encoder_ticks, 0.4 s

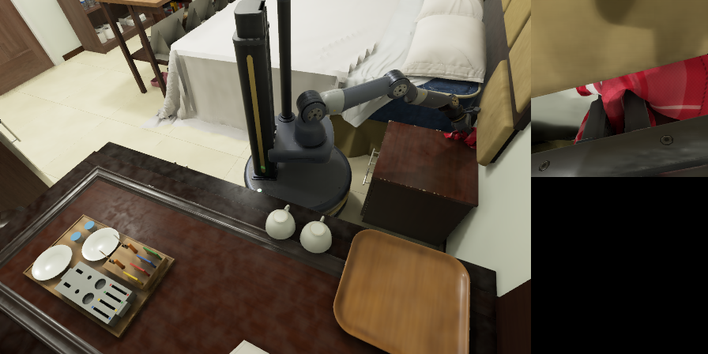R joints -16 87 24 -49 35 68, 860 123 22, 72 -25 -65, -33 -94 0, 11. Torso joints 95. Base. Camera 34 -1028 996, -13 64 -75, 99 11 -8
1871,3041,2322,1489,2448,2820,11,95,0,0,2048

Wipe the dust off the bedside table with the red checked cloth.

1867,3055,2299,1501,2455,2805,6,95,0,0,2048
